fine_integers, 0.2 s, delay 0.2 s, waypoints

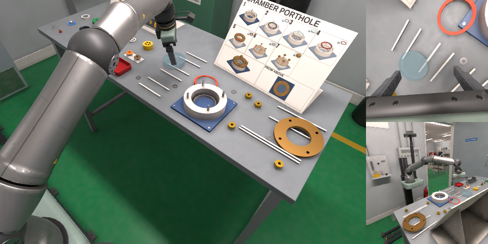R 768 221 109, 28 0 -96, -73 -65 -21, 110. Base. Camera 174 -328 621, 50 41 -76, 66 -75 2
76831,22092,10877,-27207,12581,-3841,11000,0,0,0

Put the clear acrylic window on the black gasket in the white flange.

80569,25339,10943,-29864,3524,-6982,11000,-10,51,0
